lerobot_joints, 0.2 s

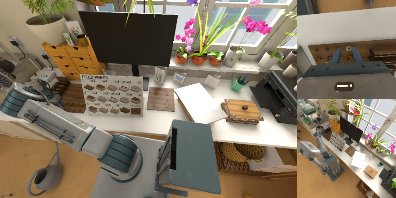R joints 11 68 -30 61 32 59 44, 661 -279 57, -2 0 -100, 100 9 -1, 36. Torso joints 504. Base. Head -80 53. Camera -63 76 773, 10 -60 -80, -99 -17 0
{"j1.pos": 10.7, "j2.pos": 67.6, "j3.pos": -29.9, "j4.pos": 61.2, "j5.pos": 32.0, "j6.pos": 59.5, "j7.pos": 44.0, "grip.pos": 33, "t1.pos": 504.5, "forward.pos": 0.0, "left.pos": 0.0, "turn_left.pos": 0.0, "pan.pos": -80.2, "tilt.pos": 52.7}

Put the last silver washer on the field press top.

{"j1.pos": 11.3, "j2.pos": 68.6, "j3.pos": -29.8, "j4.pos": 59.2, "j5.pos": 32.2, "j6.pos": 59.8, "j7.pos": 44.2, "grip.pos": 33, "t1.pos": 504.6, "forward.pos": 0.0, "left.pos": 0.0, "turn_left.pos": 0.0, "pan.pos": -80.2, "tilt.pos": 52.7}
